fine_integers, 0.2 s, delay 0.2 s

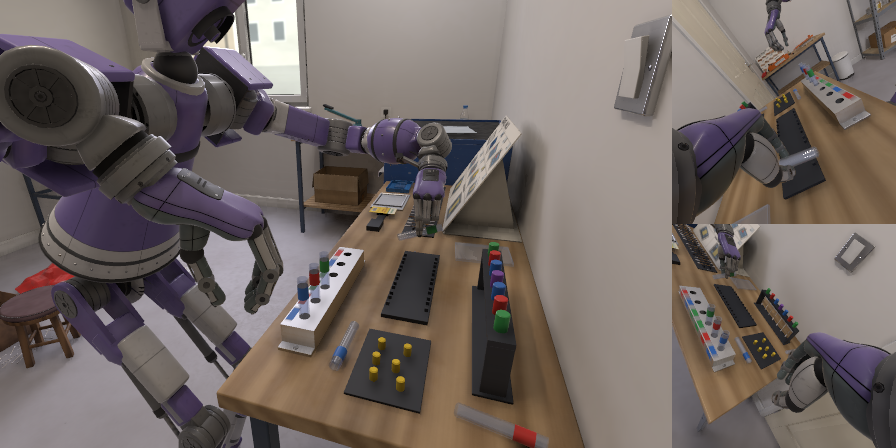R 376 -286 984, 0 0 -100, 87 50 0, 19, tips 15 30 125, 21 64 125, 4 64 125, -12 64 122. L 515 211 871, 1 -19 -98, -8 98 -19, 5, tips 15 -32 124, 16 -59 125, 6 -44 66, -10 -42 59. Base. Camera 588 -564 1190, -31 88 -37, 95 32 -2
37644,-28619,98396,15719,27170,56,1905,1535,2966,12452,2098,6377,12545,404,6366,12497,-1244,6446,12177,51453,21122,87065,-1211,31241,-2991,454,1540,-3235,12402,1584,-5942,12511,624,-4436,6645,-1003,-4154,5851,0,0,0

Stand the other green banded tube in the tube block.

37628,-28606,98410,15718,27163,47,1948,1546,2933,12459,2097,6372,12523,406,6385,12505,-1247,6439,12180,48578,17467,88615,1748,28851,-4314,0,1602,-3903,12236,1638,-5365,12367,629,-4492,6321,-1002,-4213,5700,3,6,0
